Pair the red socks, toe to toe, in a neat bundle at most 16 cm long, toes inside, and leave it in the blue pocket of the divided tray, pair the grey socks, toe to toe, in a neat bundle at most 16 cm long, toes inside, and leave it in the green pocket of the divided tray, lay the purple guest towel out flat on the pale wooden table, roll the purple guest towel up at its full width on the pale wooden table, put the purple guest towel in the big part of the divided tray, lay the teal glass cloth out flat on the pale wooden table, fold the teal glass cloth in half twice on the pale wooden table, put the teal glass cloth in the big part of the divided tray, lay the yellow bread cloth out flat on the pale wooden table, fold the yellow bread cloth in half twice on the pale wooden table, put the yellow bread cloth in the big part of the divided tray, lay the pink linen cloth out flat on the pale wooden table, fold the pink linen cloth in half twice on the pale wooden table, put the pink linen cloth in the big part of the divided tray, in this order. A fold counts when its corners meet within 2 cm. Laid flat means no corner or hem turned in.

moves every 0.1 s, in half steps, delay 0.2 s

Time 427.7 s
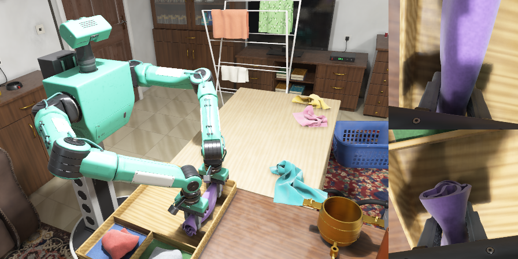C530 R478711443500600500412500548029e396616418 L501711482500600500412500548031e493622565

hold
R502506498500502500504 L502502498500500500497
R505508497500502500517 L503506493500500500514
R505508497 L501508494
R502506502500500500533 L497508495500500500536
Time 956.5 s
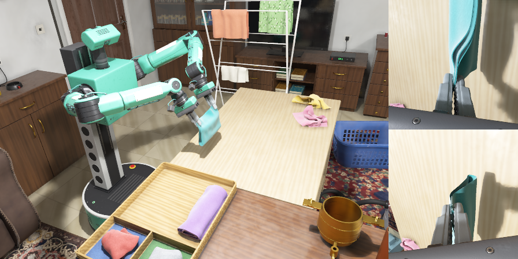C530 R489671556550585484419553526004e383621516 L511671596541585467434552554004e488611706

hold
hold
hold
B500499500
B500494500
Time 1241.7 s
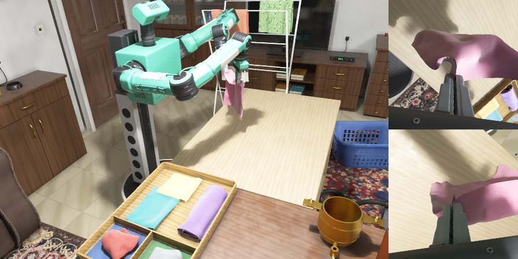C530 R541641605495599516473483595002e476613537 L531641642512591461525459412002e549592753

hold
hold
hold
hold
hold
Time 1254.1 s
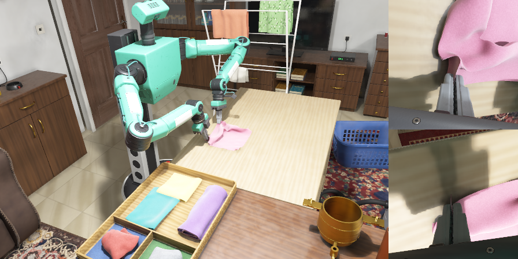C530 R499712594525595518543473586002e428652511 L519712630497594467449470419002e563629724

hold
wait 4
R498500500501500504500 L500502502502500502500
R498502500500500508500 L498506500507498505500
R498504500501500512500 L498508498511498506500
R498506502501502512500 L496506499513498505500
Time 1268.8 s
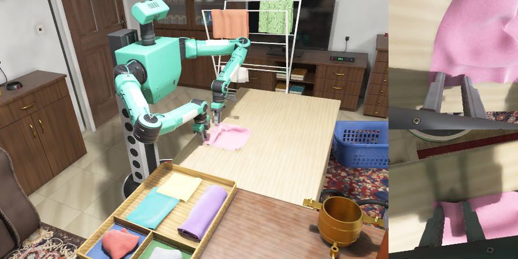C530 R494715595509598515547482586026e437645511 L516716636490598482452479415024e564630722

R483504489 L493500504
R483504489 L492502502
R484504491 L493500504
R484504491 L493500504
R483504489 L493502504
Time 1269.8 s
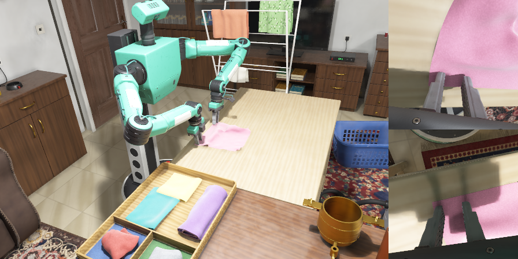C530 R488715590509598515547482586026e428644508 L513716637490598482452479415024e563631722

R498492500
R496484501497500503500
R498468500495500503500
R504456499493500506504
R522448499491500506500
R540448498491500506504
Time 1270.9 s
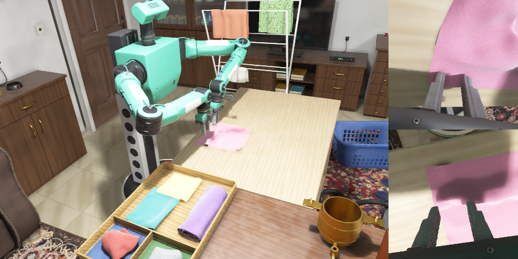C530 R502697588502600505548495588038e446631513 L513716637490598482452479415024e563630722

R581458489494500501505
R578466490
R579470489498500500505
R581470487
R583468484500500498505
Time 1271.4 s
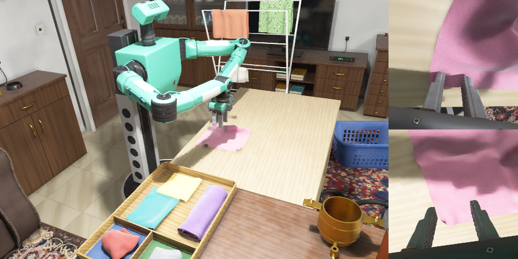C530 R524686585499600500548500588052e459626521 L513716637490598482452479415024e563631722

R585468484
R585474484500500498503
R571482489
R549490492
R523496495
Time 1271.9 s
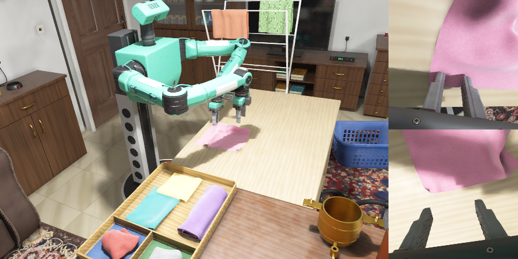C530 R547679581499600500548500588060e470623529 L513716637490598482452479415024e563631722

hold
hold
R498498500
R499500504500502500494
R502508520
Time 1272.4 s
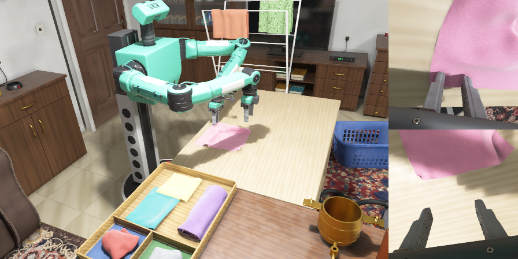C530 R551679580499600500548500588060e472623531 L513716637490598482452479415024e563631722

R507518541500500500487
R514532565
R520542582498500498488
R518548584
R512546577500500498488
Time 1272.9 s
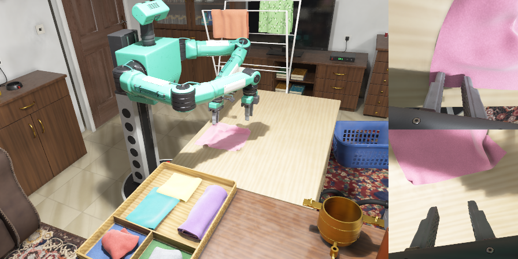C530 R554684590499600500548500588031e479626538 L513716637490598482452479415024e563631722

R506548568
R505548560502500498493
R503546551
R497544544500500500496
R495544536
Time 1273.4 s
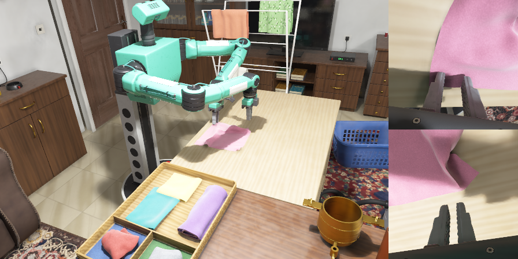C530 R557697608500600500549500587010e486633549 L513716637490598482452479415024e563631722

R496544531500500500495
R494536522e508516519
R493526514
R495512503
hold
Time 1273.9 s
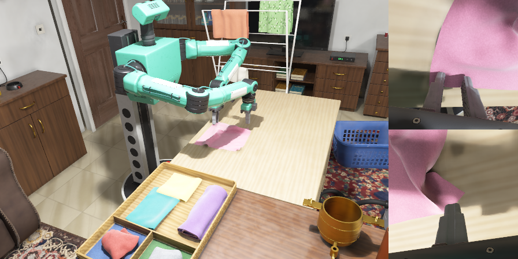C530 R557707616499600499548501587000e489638554 L513716637490598482452479415024e563630722

hold
hold
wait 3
R495498497
hold
R498498498
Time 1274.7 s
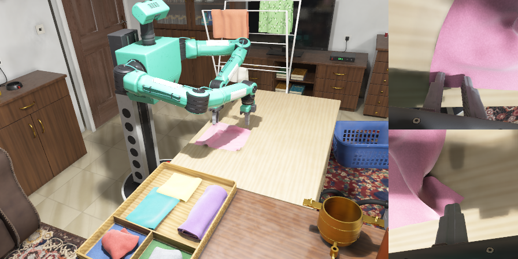C530 R556709616500600499548501587000e488638554 L513716637490598482452479415024e563630722

hold
hold
R498500498
R498504498
R496508499
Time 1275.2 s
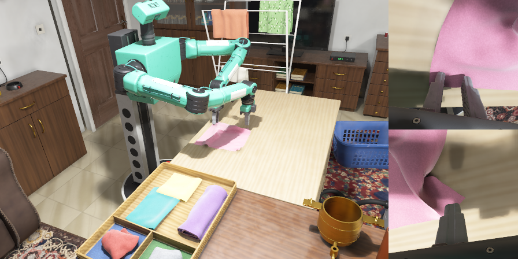C530 R556709616500600499548501587000e488638554 L513716637490598482452479415024e563630722

R496512501
R498512500
R498512502
R498510500
R498512500
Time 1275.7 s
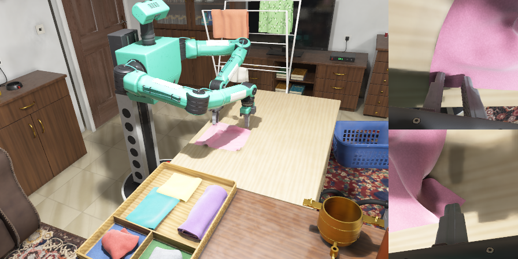C530 R556712616500600499548501587000e488640554 L513716637490598482452479415024e563630722

R498512500
R498510500
R498510498
R498510498502498498500
R498510498
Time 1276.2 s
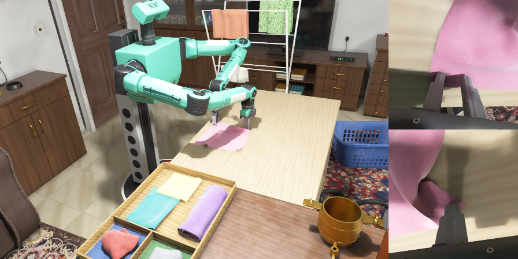C530 R556715616500600499549501587000e488642555 L513716637490598482452479415024e563630722

R498510498
R500508498
R498498500 L498498500
hold
hold
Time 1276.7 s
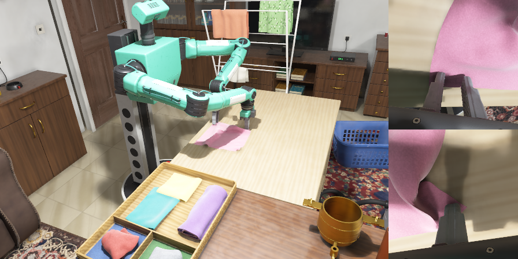C530 R556716616500600500548500588000e488643555 L513716637490598482452479415024e563630722

L498498498
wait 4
R498500498
hold
R498502498
R500502498500504500500
R503502497500512500500
R507502494500518500500
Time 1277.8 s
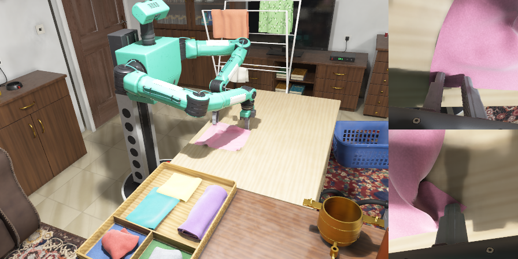C530 R556716616500600500548500587000e488643555 L513715637490598482452479415024e563630722

R509502494500520500500
R511502494500520500500
R511500496500520500500
R509502496500520500500
R509502496500520500500
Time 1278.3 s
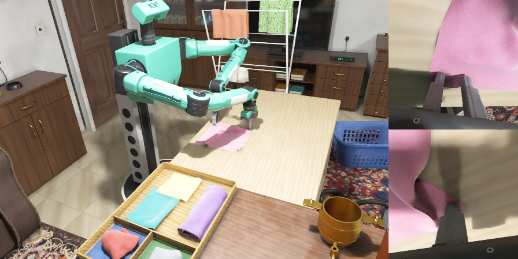C530 R559716615500600500562500578000e489643556 L513716637490598482452479415024e563630722

R509502494500520500500
R509502494500520500500
R509500494500520500500
R509502494500520498500
R509502494500520498500
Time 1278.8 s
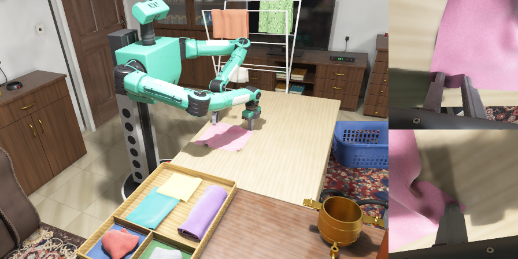C530 R562716614500600500575500566000e490644558 L513716637490598482452479415024e563630722

R509502494500520500500
R511500496500520500500
R511502496500520500500
R509502496500520500500
R509500494500520500500
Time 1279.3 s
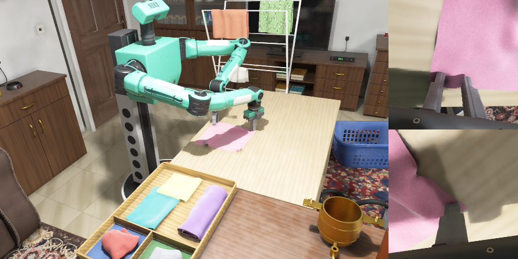C530 R565716613500600500586500551000e490644560 L513716637490598482452479415024e563630722

R511500494500520498500
R511500494500520498500
R507500496500518500500
hold
hold
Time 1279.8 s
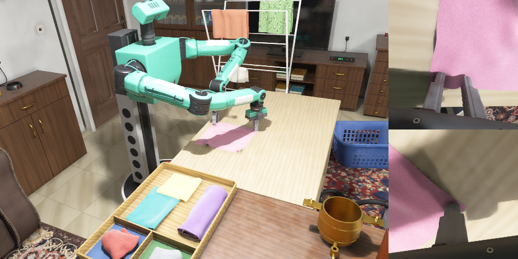C530 R568716612500600500593500536000e491644561 L513716637490598482452479415024e563630722

R498500500500500498500
hold
hold
hold
R495486497 L496486499498500500503
R494470493 L493470495498500500495
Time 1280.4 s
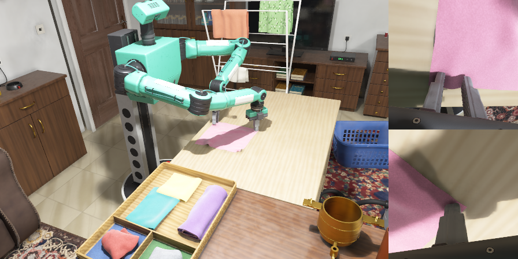C530 R568716612500600500594500534000e491644561 L513716637490598482452479415024e563630722

R491454488 L489456486496500501500
R484446481 L485450477496500501496
R476442464 L478454462
R467442450500502500514 L470462445500500500496
R454448430500504502506 L460468427e503484407
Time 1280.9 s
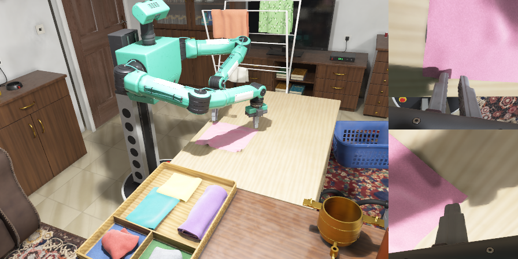C530 R566707609500600500594500535000e489638555 L511707634489597479453476415015e564626719

R445454416500504502494 L453474416e498488394
R440466411 L451482412e494496393
R440478413500504500505 L449490415498500500496e486504397
R444492418 L450498421
R446496418500504500500 L453504422498500500495
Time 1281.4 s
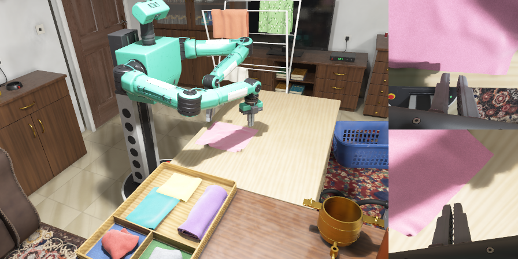C530 R554696589500600500595500532006e475633535 L501700614489597479453477415005e562624693

R446498420500504500500 L453510422
R449498423500504502503 L453514424e467518413
R455498434 L461514433e470512427
R467496452500502500500 L473512451
R480500476 L487508476
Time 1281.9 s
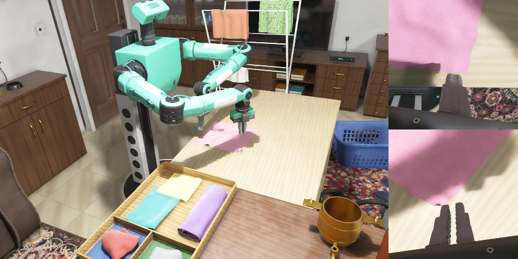C530 R541695568500600500596500529008e458631521 L489702593489597479453476415000e555628670

R494494493 L496498493
hold
L501498504500500500500
hold
hold
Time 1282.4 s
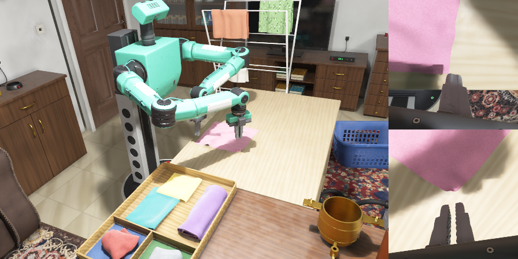C530 R537695563500600500596500528008e455632518 L486704588489597479453476415000e553629667

hold
hold
R501498504
R501498506 L499500504
R501498506
hold
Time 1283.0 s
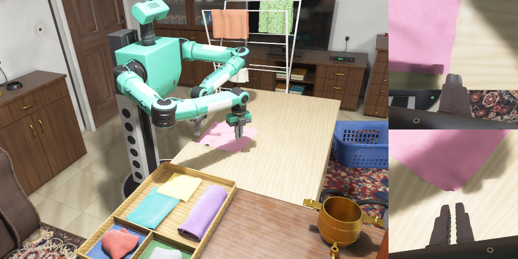C530 R537695563500600500596500528008e455632518 L486704588489597479453476415000e553629667

hold
hold
R496510509 L498504500
R492522518 L498512500
R485538526 L497518503
R482546528 L495522505
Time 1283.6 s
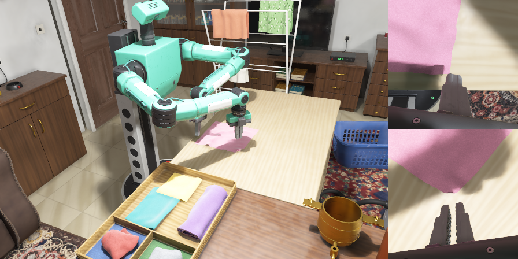C530 R537698565500600500596500528008e456633519 L486705588489597479453476415000e553630666

R483546526 L497522505
R486542521500500502500 L498522502
R491538514 L500522500
R496536509 L498520500
R497528505 L500514500500498500500
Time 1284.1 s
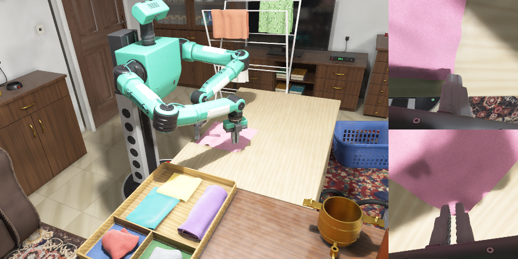C530 R533709570499600500596501528008e456639520 L486711589489597479453476415000e553634666

R498518502 L500510502
R498508502
hold
hold
hold
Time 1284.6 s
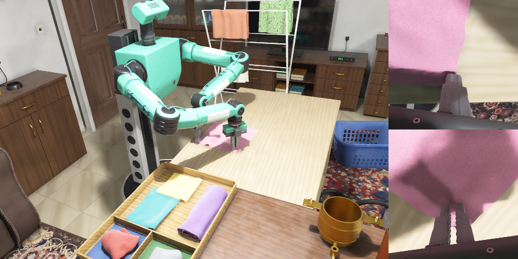C530 R533714571499600500596501528008e456642521 L486714589489597479453476415000e552636666

R500498502
L500502502
L500504502
L499508504498500500500
L497508503
L497510503
L498510502500502500500
L498508502
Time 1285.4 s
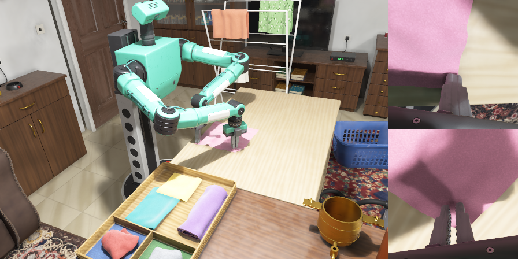C530 R533714571499600500596501528008e456642521 L486716589489597478454475415000e552637666

L498498502500500500500
hold
hold
hold
hold
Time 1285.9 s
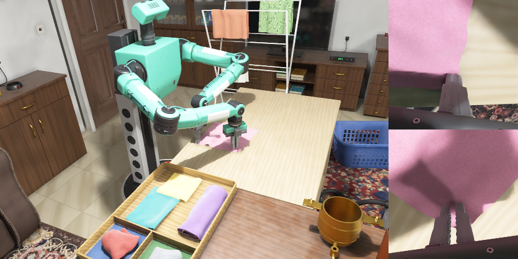C530 R533714571499600501596501528008e457642521 L486716589489597478453475415000e552637666

hold
R500502500500500500503
R502504498500500500492
R503506495
R504506491498500498500
R503504487
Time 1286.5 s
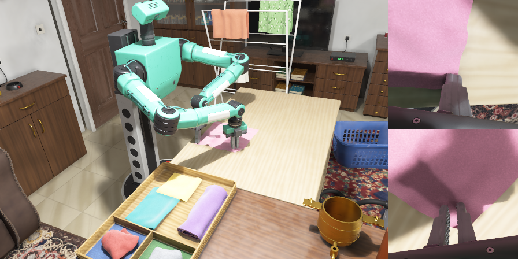C530 R534715570499600501596501528000e456642521 L486716589489597478453475415000e552637666

R503498483
R504496483
R507496484
R507498484
R505500485
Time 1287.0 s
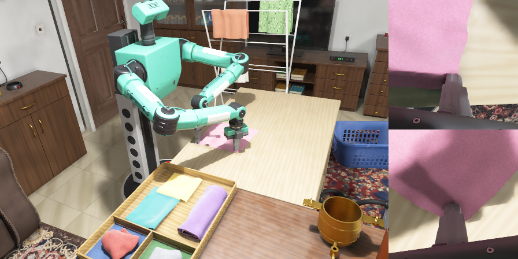C530 R535716566500600500596500528000e456642520 L486716589489597478453475415000e552637666

R503500487
R502500491
R502500498500500500500
hold
hold
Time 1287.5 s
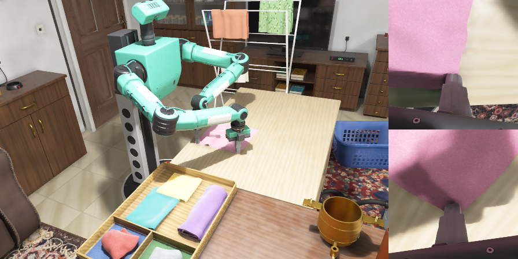C530 R536716562500600500596500528000e455642520 L486716589489597478453475415000e552637666

hold
R498500502
R498502502 L498502502
R498504502
R498504500 L498504502
hold
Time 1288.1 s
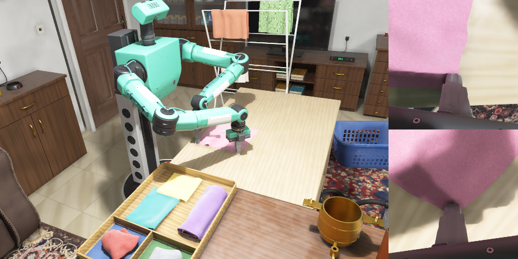C530 R536716562500600500596500528000e455642520 L486716589489597478453475415000e552638666

L498502502
R498502502
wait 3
R500502500
R504502499
R505500497
R507502496
R507502494
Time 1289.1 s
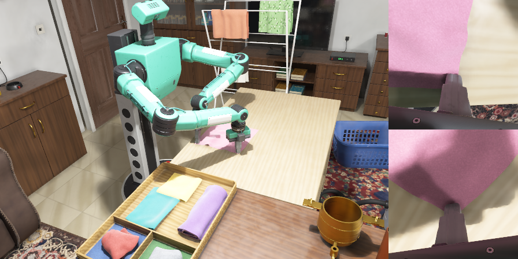C530 R537716562500600500596500528000e456642520 L486716589489597478453475415000e552638666

R505500497
R505500497
R507502496
R507502494
R505500495
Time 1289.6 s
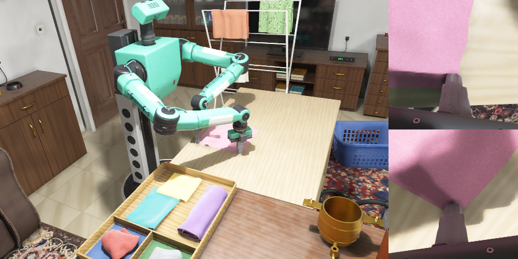C530 R539716561500600500596500528000e457642521 L486716589489597478453475415000e552638666

R505500497
R507502496
R505502497
hold
hold
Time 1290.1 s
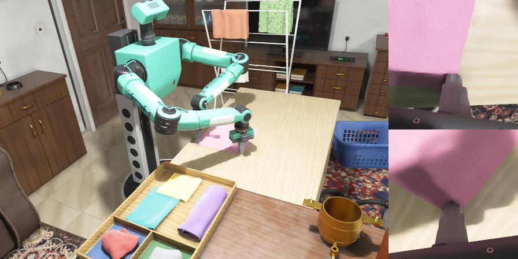C530 R541716560500600500596500528000e457642521 L486716589489597478453475415000e552638666

R500490500 L500492502
R498478500500500500514 L501482504500500500514
R498464502500498498507 L501468506500500500507
R499454504500494498506 L502458510502500500512
R503450512500486500500 L505452515505500497500
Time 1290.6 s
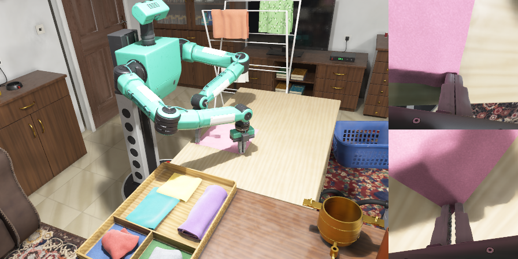C530 R541713559500600500596500529010e457641521 L486713589489597478453476415004e553636667

R507450521500476500516 L509450525507500496508
R514450536500468500500 L519450533509500494500e509454514
R518448547500466500508 L527452541511500494508
R521450553500466500500 L530454543511500494500
R521456551500468500508 L530458545511500496508
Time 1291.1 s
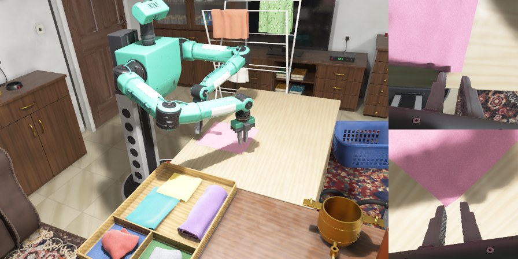C530 R543700566500600500587500549028e461635522 L490701595493599485452483414028e555625670

R520458547500468500500 L528460543511500496500
R518460545500468500507 L525462542509500496507
R515464542498468500500 L525464540509500494500
R517466541500468500507 L526464537509500494507
R517470541500468500500 L524466538507500496500e507468531
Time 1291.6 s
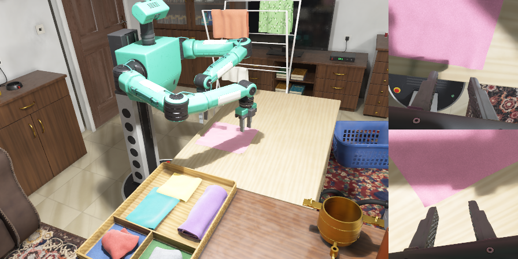C530 R548690577500600500569500572043e469630528 L498691606497600494452493413043e558617679

R515472540500468500504 L522470538507500496504
R513478534500474500500 L517476533507500496500
R510484527500480500500 L513484524505500497500
L506492511
R501496504
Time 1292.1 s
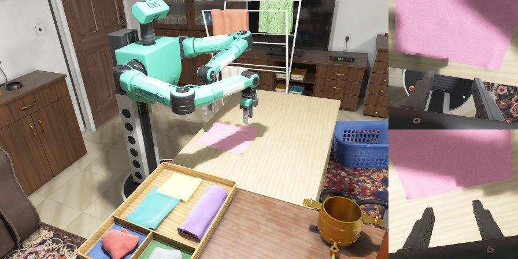C530 R552684586500600500549500587054e475627534 L503684614500600499452499412054e560610685

hold
hold
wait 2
R496500501
L498500500
hold
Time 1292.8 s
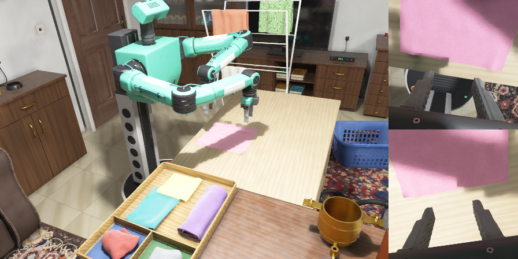C530 R553684587500600500548500588054e475627535 L504684615500600500452500412054e560610686

hold
R498498500 L498498500
hold
R494506491
R487522478
R481542459
R476558444
R473564440
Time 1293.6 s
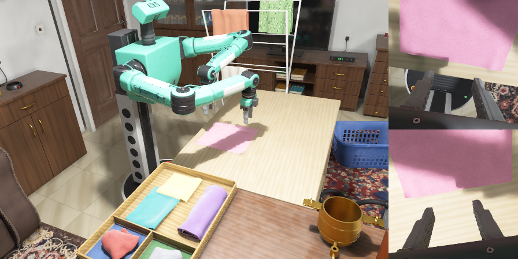C530 R551687584500600500548500588054e472629532 L503684615500600500452500412054e560610686

R473564449
R477556458500498498500
R483550467
R488546474
R490542480
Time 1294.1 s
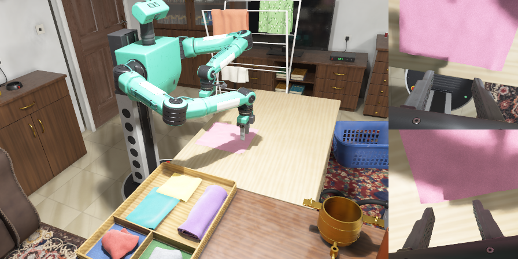C530 R545703570500600500548500588054e463637525 L503684614500600500452500412054e560610686

R491534488
R494526493
R498514498
hold
hold
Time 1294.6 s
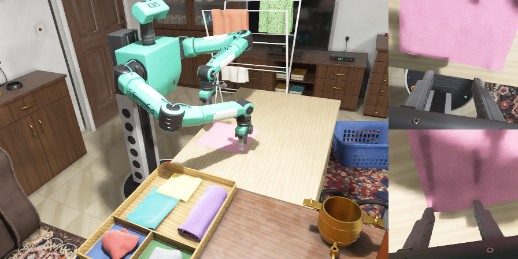C530 R543713566500600500548500588054e461641524 L503684614500600500452500412054e560610686

R498498502
hold
R498500502
R498502502
R500506502
R500508502
R500510502
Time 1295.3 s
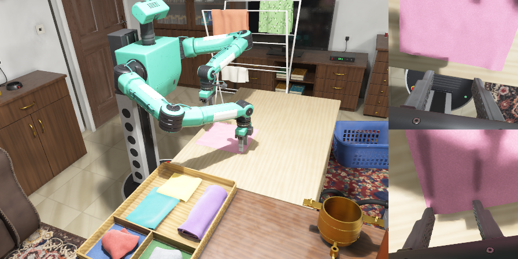C530 R543713566500600500548500588054e461641524 L503684614500600500452500412054e560610686

R498510500500502500500
R498510500
R500508500
R500506502
R498498502
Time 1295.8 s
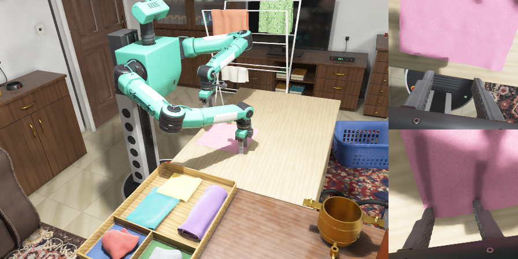C530 R543716566500600500548500587054e462643525 L503684614500600500452500412054e560610686

hold
hold
hold
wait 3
R498502500
R498504500
